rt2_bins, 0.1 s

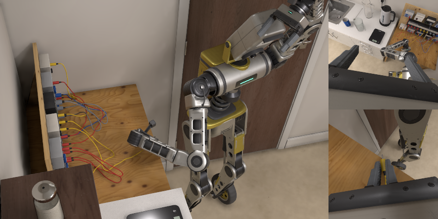R -54 -368 37, -33 61 -72, 88 47 0, 12. L 273 -103 735, 4 -75 -67, -99 6 -12, 110. Base. Camera 1101 -1117 1646, -57 40 -71, 54 84 5

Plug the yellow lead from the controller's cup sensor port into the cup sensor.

0 126 124 139 129 129 148 255 128 128 128 128 128 128 0 128 128 128
